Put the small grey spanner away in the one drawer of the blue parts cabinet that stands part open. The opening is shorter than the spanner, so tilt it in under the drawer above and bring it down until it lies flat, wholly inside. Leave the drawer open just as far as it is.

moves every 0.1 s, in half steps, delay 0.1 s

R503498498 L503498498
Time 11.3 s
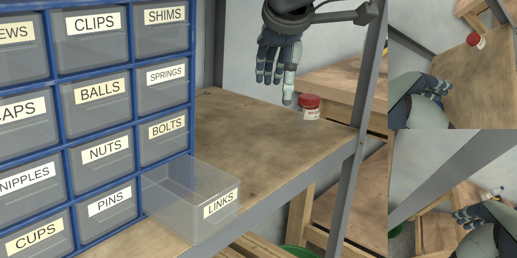C524 R607529433500600499499501600081t513490603i518589604m503590605r489590602e658484369 L534546392501600499501499400081t513510603i518411604m503410605r489410602e585467353

Lt506497501i500497499m500499500
Lt531478501i501492497m500492499r500497499
Lt549452489i503479488m500478494r499490496
Lt543430472i504473481m500472489r497477487
Lt511424460i504477481m500475486r496474483
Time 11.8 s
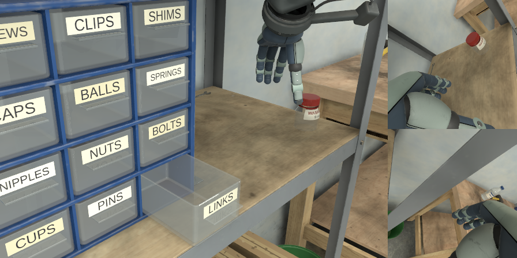C524 R607529433500600499499501600081t513490603i518589604m503590605r489590602e658484369 L534546392501600499501499400078t542492604i519403601m503401604r489406601e586467353

Lt489445468i502486486m500482486r497483488
Li501497497m500492493r499492493
Lt489491496i501498498m500498499r499496497
Lt494501504i501506506m500521514r500508506
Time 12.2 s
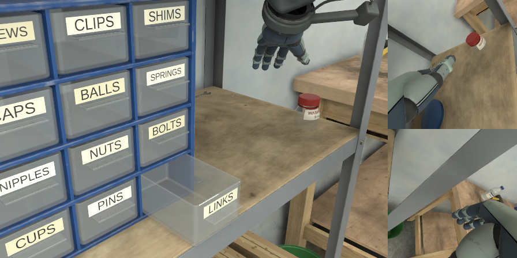C524 R607529433500600499499501600081t513490603i518589604m503590605r489590602e658484369 L534546392501600499501499400027t554418565i522382584m503375589r486382586e586467353

Lt492508511i502516513m501569511r502545517
Lt486514513i502522516m501588477r505582497
Lt481516512i502515510m501567454r506575461
Lt484512507i500510505r500544449
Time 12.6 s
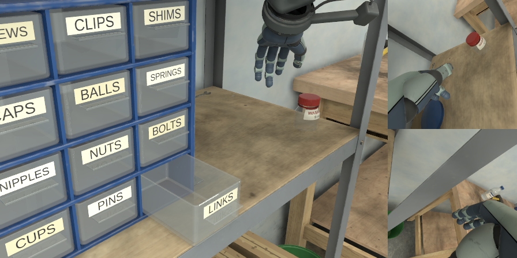C524 R607529433500600499499501600081t513490603i518589604m503590605r489590602e658484369 L534546392501600499501499400000t543423575i524395596m504440600r491425601e586467353

Lt492506502i500506502r500510465
Lt497502500i499505502m500500494r501500490
Lt500501499m500500495r501499496
L503510508503496500500
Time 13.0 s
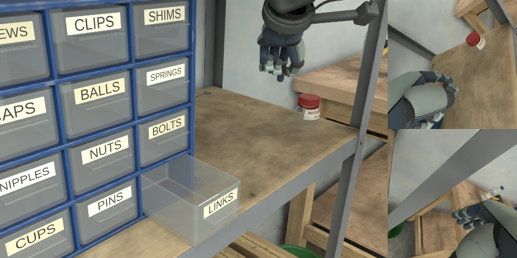C524 R607529433500600499499501600081t513490603i518589604m503590605r489590602e658484369 L534546392501600499501499400000t528433580i524406601m504467558r491469552e586467353

L506528521508492501500t500501499m500500497
L506546541514486502500
L504558558517482502500
L497560572517478502500
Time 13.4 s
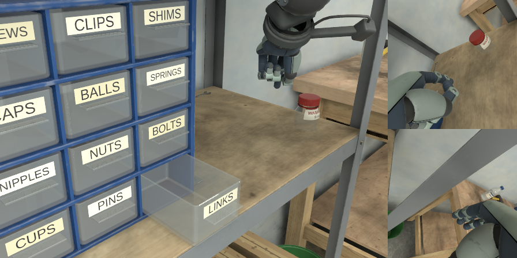C524 R607529433500600499499501600081t513490603i518589604m503590605r489590602e658484369 L535552397500600505507505400000t528434579i524408602m504466554r492468549e585470358

L492556582514476502500
L484548588512476503500
L479542591511476504500
L476534594510476503500e513550543
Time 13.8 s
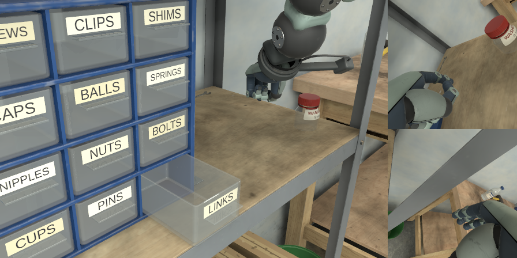C524 R607529433500600499499501600081t513490603i518589604m503590605r489590602e658484369 L532564415497599514524515404000t528435579i524408602m504466553r492468549e587480371

L473524596507476502500e505546536
L466518597506476501500
L464514598504476502500
L463512596502478503500
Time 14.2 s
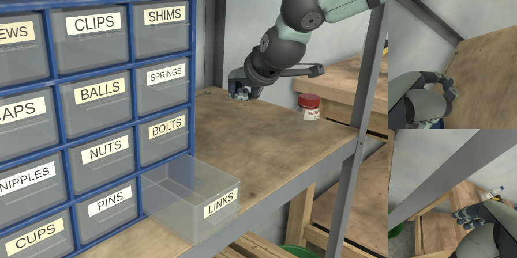C524 R607529433500600499499501600081t513490603i518589604m503590605r489590602e658484369 L525571436493598518541519411000t528435579i524408602m504466553r492468549e588491379

L461508597502478503500
L461506597504478502500
L458504597503480500500
L461506590501482502500
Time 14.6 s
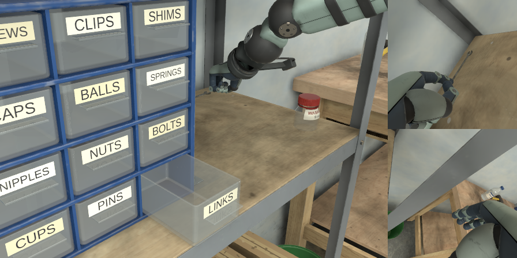C524 R607529433500600499499501600081t513490603i518589604m503590605r489590602e658484369 L516574458489598517554521419000t528435579i524408602m504466553r492468549e581501386

L464508585501484502500
L472508572501486502500
L479506551501490502500
L489502528501494502500
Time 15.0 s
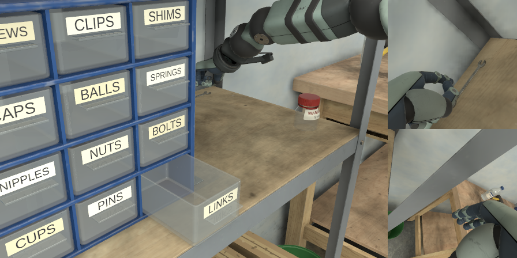C524 R607529433500600499499501600081t513490603i518589604m503590605r489590602e658484369 L508577477487598516564521426000t528435579i524408602m504466553r492468549e566516390

L496498508
hold
hold
hold
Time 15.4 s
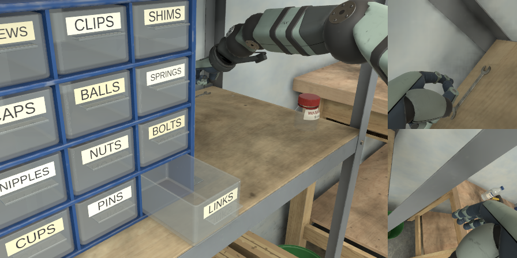C524 R607529433500600499499501600081t513490603i518589604m503590605r489590602e658484369 L505578481486598515566521428000t528435579i524408602m504466553r492468549e560523390

hold
hold
L505496494
L506494491
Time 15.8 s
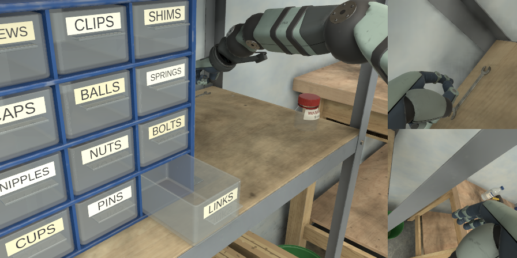C524 R607529433500600499499501600081t513490603i518589604m503590605r489590602e658484369 L505578481485598516565521427000t528435579i524408602m504466553r492468549e560523390

hold
hold
hold
L505516494
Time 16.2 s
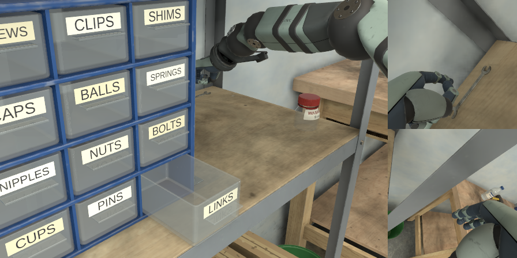C524 R607529433500600499499501600081t513490603i518589604m503590605r489590602e658484369 L506577480485598516565521427000t528435579i524408602m504466553r492468549e561522390

L507532492
L508536494
L505532494
L504528495
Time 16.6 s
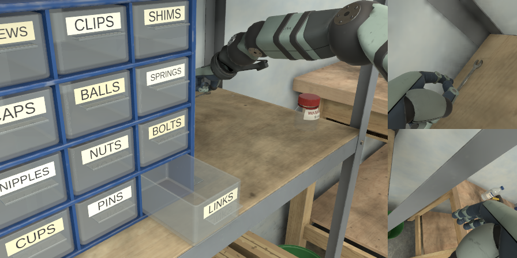C524 R607529433500600499499501600081t513490603i518589604m503590605r489590602e658484369 L506583480485598516565521427000t528435579i524408602m504466553r492468549e562524391

L502518496
L504510495
hold
L502508496i500503501
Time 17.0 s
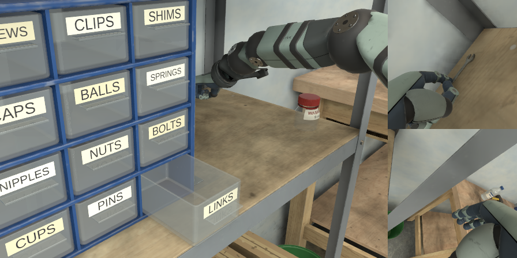C524 R607529433500600499499501600081t513490603i518589604m503590605r489590602e658484369 L507587480485597517565522428000t528435579i524405601m504466553r492468549e562527391

hold
L502506493i501505502
L509506486498506497500
L515504476496514498500i500506502
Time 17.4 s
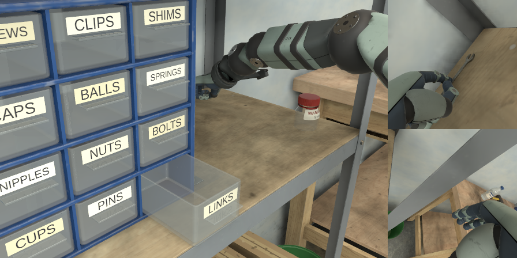C524 R607529433500600499499501600081t513490603i518589604m503590605r489590602e658484369 L507587480485597517565523428000t528435579i524405601m504466553r492468549e562527391

L522502466497522500500
L524500456497528500500
L528502448496532498500i500507503
L527504447497536500500i500507503
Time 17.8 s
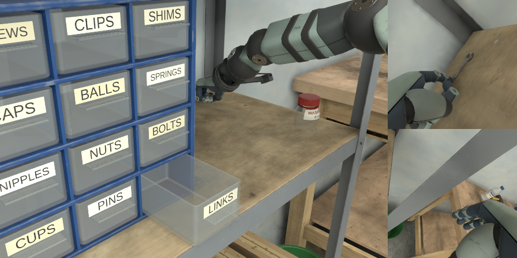C524 R607529433500600499499501600081t513490603i518589604m503590605r489590602e658484369 L510587474487597519554523419000t528435579i525405601m504466553r492468549e568518391

L523504445497536500500i500508503
L522504443496536498500i499508503
L519504443496538498500i499509503
L516506442497538500500
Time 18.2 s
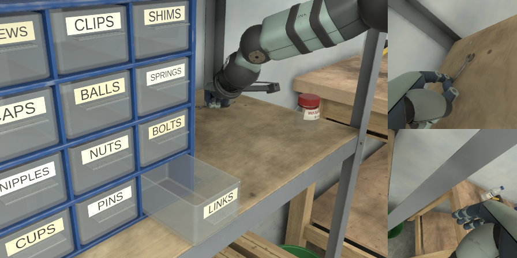C524 R607529433500600499499501600081t513490603i518589604m503590605r489590602e658484369 L515587463493597521531523408000t528435579i525406601m504466553r492468549e570511389

L514506442497536500500i499509503
L510506440496534498500
L507506440496536498500i499509503
L505508441497536500500i499510503
